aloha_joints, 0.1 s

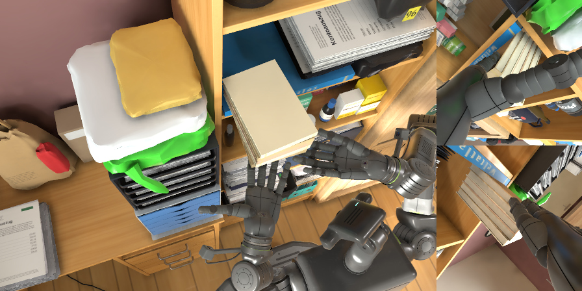R joints 136 17 -41 109 -125 60 64, 297 64 1489, 28 48 83, 42 72 -55, 31, tips 55 104 74, 27 145 95, 4 155 100, -18 144 97, -40 123 85. L joints 40 115 48 120 -93 34 57, 280 235 1481, 41 -25 88, -80 36 48, 96, tips 123 -3 33, 35 -146 93, 5 -158 97, -23 -148 94, -49 -123 83. Torso joints 156. Camera 64 396 2215, 37 -12 -92, -32 -95 0
[0.695, 2.006, 0.839, 2.098, -1.628, 0.601, 0.987, 1.00, 0.123, -0.003, 0.033, 0.035, -0.146, 0.093, 0.005, -0.158, 0.097, -0.023, -0.148, 0.094, -0.049, -0.123, 0.083, 2.367, 0.298, -0.718, 1.897, -2.186, 1.046, 1.120, 0.32, 0.055, 0.104, 0.074, 0.027, 0.145, 0.095, 0.004, 0.155, 0.100, -0.018, 0.144, 0.097, -0.040, 0.123, 0.085, 0.156]

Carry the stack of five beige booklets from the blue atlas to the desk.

[0.661, 2.007, 0.814, 2.114, -1.688, 0.577, 1.014, 1.00, 0.121, -0.001, 0.031, 0.035, -0.146, 0.093, 0.006, -0.157, 0.097, -0.023, -0.147, 0.094, -0.049, -0.123, 0.083, 2.365, 0.296, -0.718, 1.896, -2.199, 1.040, 1.124, 0.30, 0.055, 0.104, 0.074, 0.026, 0.142, 0.099, 0.004, 0.153, 0.102, -0.018, 0.144, 0.097, -0.040, 0.123, 0.086, 0.156]
